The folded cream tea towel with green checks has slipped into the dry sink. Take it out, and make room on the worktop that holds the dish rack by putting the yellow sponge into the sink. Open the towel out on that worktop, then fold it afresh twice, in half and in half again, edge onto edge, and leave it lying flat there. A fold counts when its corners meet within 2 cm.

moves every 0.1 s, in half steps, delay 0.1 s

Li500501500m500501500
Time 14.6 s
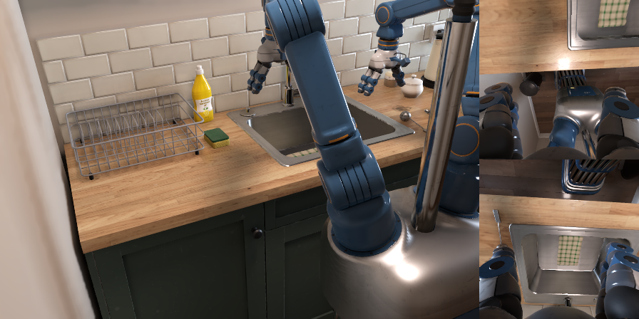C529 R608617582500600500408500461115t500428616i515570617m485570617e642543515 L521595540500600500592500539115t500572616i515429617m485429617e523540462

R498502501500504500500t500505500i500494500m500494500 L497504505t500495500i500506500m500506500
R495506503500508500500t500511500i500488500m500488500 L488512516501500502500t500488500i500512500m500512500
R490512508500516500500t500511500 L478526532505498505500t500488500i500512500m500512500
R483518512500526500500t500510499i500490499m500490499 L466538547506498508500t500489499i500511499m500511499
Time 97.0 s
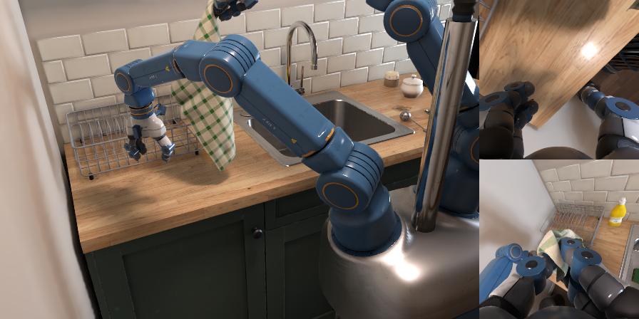C529 R486547545426559533562538569000t500493617i518508619m483508620e589546494 L433632513504600507590499456061t500542616i515459617m485459617e491561463

R532554512490502473500 L483500502492532506500
R541556516491500471500 L491500502495534503500
R549556518487500470500 L500500502498534501500
R556554522485500470500 L503502505500534502500
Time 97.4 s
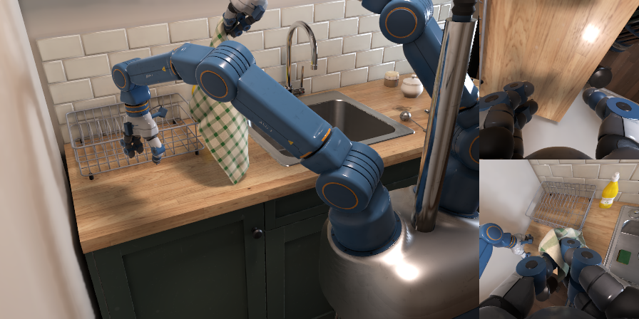C529 R494561548443577528570528566000t500493617i518508619m483508620e588548498 L429632513501600500573500432062t500543616i515458617m485458617e489564466

R560554525485500468500 L504502507500536502500
R562554525486500466500 L506502508500536500500
R564554524486500466500 L507502506500536500500
R564554524485500468500 L507500506500536500500
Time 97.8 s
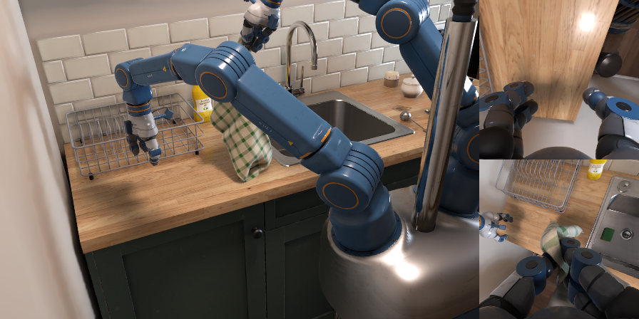C529 R506572553461590520575519563000t500493617i518508619m483508620e587549502 L430632515500600500555500416062t500543616i515458617m485458617e489565466

R564556524485500468500 L507500506500534500500
R564556526485502470500 L507502506500534500500
R564554526488502474500 L505502505500536500500
R564554524491500479500e511496505 L505500505500536500500e494506492
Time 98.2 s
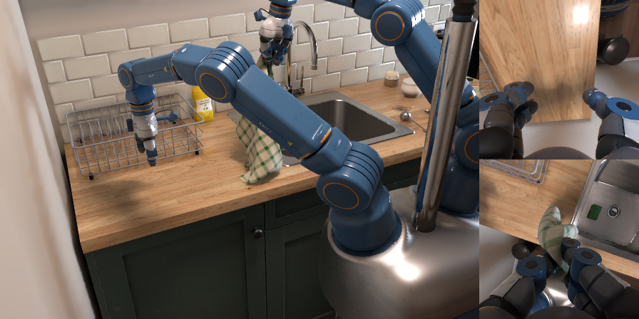C529 R520584559484598509579507561000t500493617i518508619m483508620e587552508 L431633516500600500530500404062t500543616i515458617m485458617e488565466

R565554522493500486500 L507500506500534500500
R563554521496500493500 L507502504500534500500
R564556524 L507502506500536500500
R566556524499500498500 L506500508500536500500
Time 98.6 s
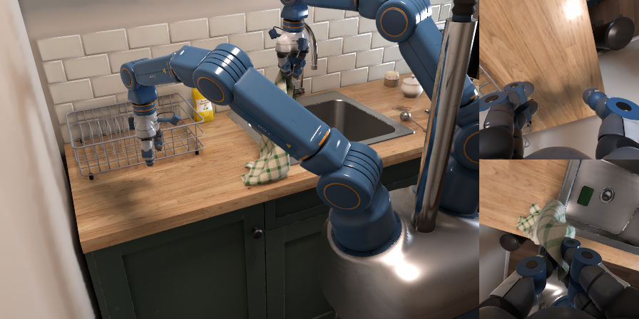C529 R534597564495600503579502561000t500493617i518508619m483508620e591549509 L432633518500600500502500400062t500543616i515458617m485458617e487565465

R566554524 L507500506500534500500
R564554524499500498500 L507502506500534500500
R564554524 L507502506500536500500
R564554524500500498500 L507500506500536500500
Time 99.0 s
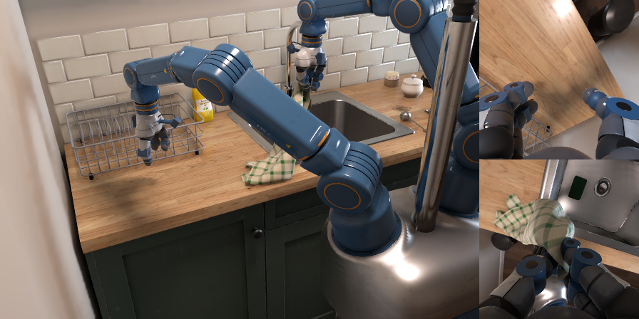C529 R550611571497600502579501561000t500493617i518508619m483508620e601546511 L434634520500600500471500404062t500543616i515458617m485458617e487566465

R564554524499500498500 L505500505500534500500
R565554522499500498500 L506502508500534500500
R562554523499500498500 L512504511500536500500
R557548520 L522506520500534500500
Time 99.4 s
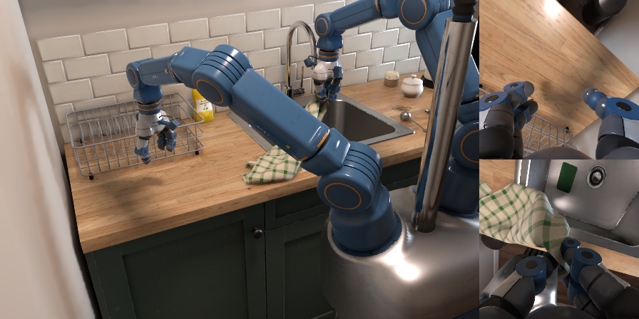C529 R565624576498600501579501561000t500493617i518508619m483508620e606546514 L435634521500600500446500416062t500543616i515458617m485458617e487566465

R549542518500500498500 L532510528500534500500
R536530513500500498500 L540514537500534500500
R525518508 L543514541500532500500
R512508503 L547516544500532500500
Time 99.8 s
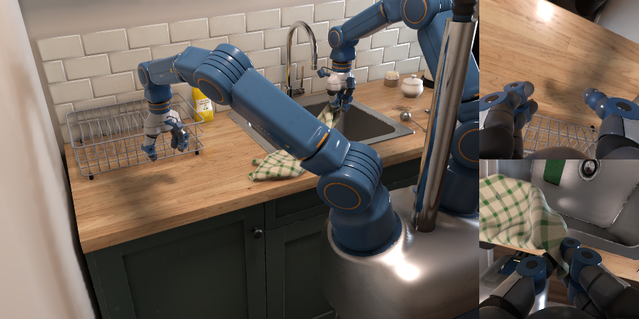C529 R574632580500600500579500561000t500493617i518508619m483508620e608546517 L443637528500600500426499433062t500543616i515458617m485458617e488566468

L549516543500532498500
L546514540500532500500
L540514537502530500500
L532510528502522500500
